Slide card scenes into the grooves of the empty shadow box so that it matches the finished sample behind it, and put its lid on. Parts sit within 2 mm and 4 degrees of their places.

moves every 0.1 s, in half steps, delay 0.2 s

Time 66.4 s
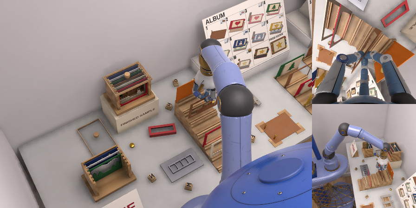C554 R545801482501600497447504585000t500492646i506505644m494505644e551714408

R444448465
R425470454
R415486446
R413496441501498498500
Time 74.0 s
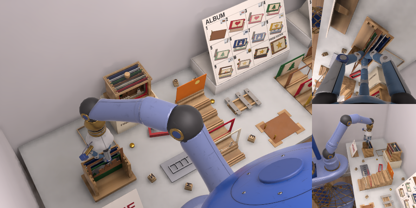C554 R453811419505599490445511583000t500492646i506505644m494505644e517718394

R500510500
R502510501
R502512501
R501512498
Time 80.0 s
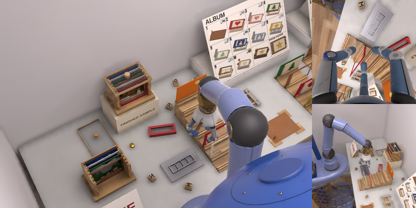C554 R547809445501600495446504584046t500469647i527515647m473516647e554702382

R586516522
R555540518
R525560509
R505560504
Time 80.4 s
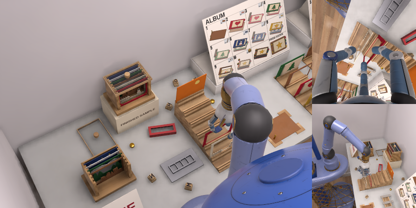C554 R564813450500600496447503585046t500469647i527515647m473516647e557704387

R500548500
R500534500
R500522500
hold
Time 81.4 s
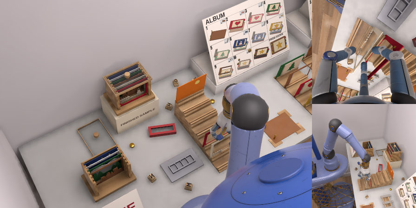C554 R564825450501600496447504585046t500469647i527515647m473516647e557707395

Rt500506500i496497500m505497500
Rt500506500i496497500m505497500
Rt500506500i496498500m505497500
Rt500506500i496498500m505497500
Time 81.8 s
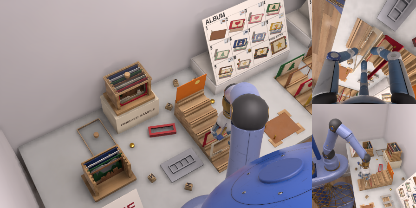C554 R564825450501600496447504585032t500478647i522512647m479512647e557707395

Rt500506500i496498500m505497500
Rt500506500i496498500m505497500
Rt500506500i496497500m505497500
Rt500506500i496497500m505497500
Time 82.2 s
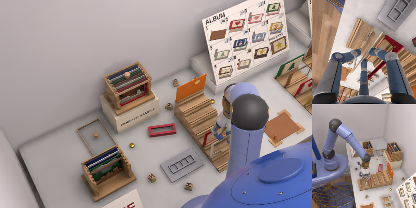C554 R564825450501600496447504585019t500485647i517510647m485509647e557707395

Rt500506500i495497500m505497500
Rt500506500i495498500m506497500
Rt500501499i495498500m506496499
Ri500500499m507495499
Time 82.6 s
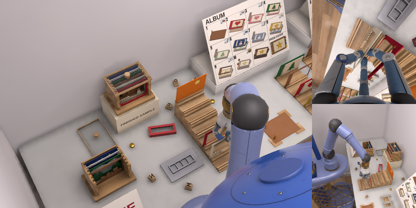C554 R564825450501600496447504585008t500491648i513507647m489507648e557707395

Rt500508496i494496496m507494495
Rt500514494i489493493m512492491
Rt500517491i485491490m515490487
Rm515489488
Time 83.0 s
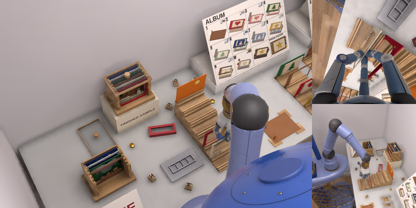C554 R564825450501600496447504585002t500492647i509506646m494505648e557707395

Rt500514492
Ri488490492
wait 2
R500494500
R502488501m513488490
R502476501
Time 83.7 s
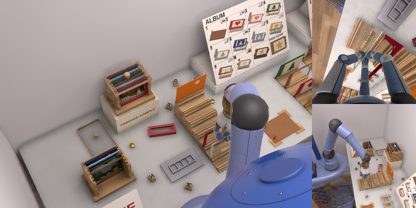C554 R564825450501600496447504585000t500494647i507506645m495506646e557707395

R500464500
R500450500
R502442501
R501428503
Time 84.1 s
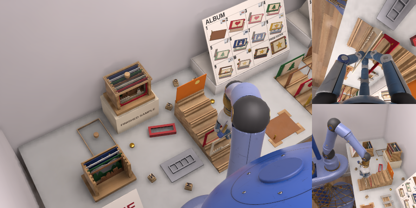C554 R564819450501600496447504585000t500494647i507506645m495506646e557705390

R499418502
R489412496
R474414491
R445434482
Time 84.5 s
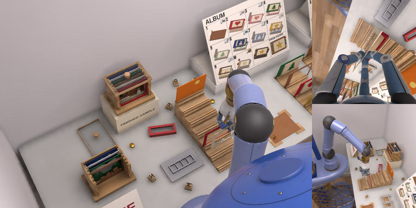C554 R565803450501600497447503585000t500494647i507506645m495506646e557702381

R422460474500498500500
R406482471501498498500
R404494470
R403498470
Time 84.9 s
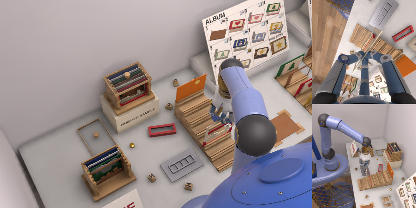C554 R552791446502600498447503584000t500494647i507506645m495506646e556700372

R404500470t500514492i489490492m512487490
R404500470500498500500
R404500470
R406498471
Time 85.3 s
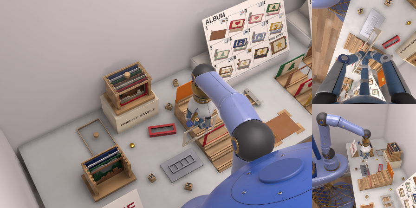C554 R531791440503600498446503584000t500494647i507506645m495506646e554700370

R408496472500500500500
R407496469
R404496466
R405498468500498500500
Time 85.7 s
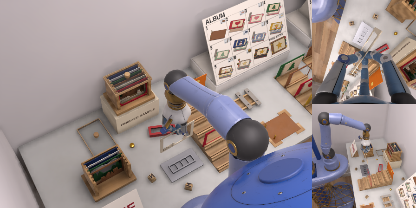C554 R511790433504600498446504584000t500494647i507506645m495506646e550701373

R406500471
R402502472
R403504470
R405502468500498500500e460518535
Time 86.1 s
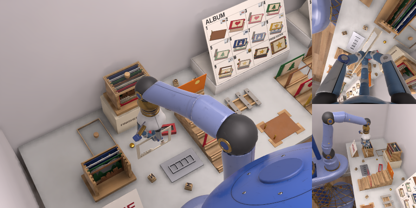C554 R491790427505600498445504584000t500494647i507506645m495506646e543703378

R405500468
R410500472
R416502474501500503500t500515492m511487491
R429508479
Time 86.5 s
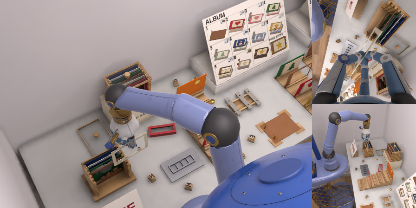C554 R471790420506600498445505583000t500494647i507506645m495506646e533707385

R442514484
R462524488t500514492i488491492m514489490
R479530495
R492524497
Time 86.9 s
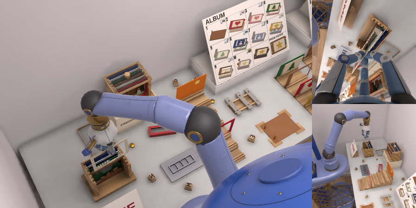C554 R456793416505600499445504583000t500493647i507506644m495505646e525711389

R498516499
hold
hold
hold
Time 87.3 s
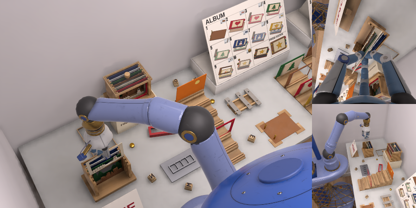C554 R454797415505600499445504583000t500493647i507506644m495506646e523712389

R502500501498500499500
R500502500497502497500
R499504502
R500504500497502497500
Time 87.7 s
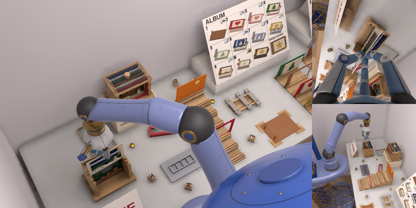C554 R454797415506600498445505583000t500493647i507506644m495506646e523713390

R502502501
R501502503497500497500
R499502502497502497500
R500502500
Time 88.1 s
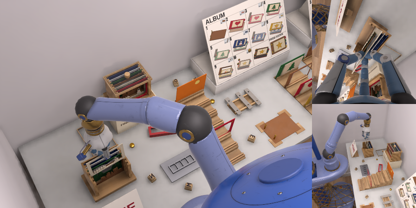C554 R455798416508600496446508584000t500493647i507506644m495506646e522714391

hold
hold
hold
hold
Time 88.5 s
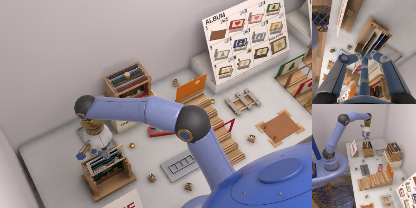C554 R455798415509600495447509584000t500493647i507506644m495506646e521714391

R500500500
R500502500499500497500
R500504500
R500504500
R501502498
R500502500
R498502499
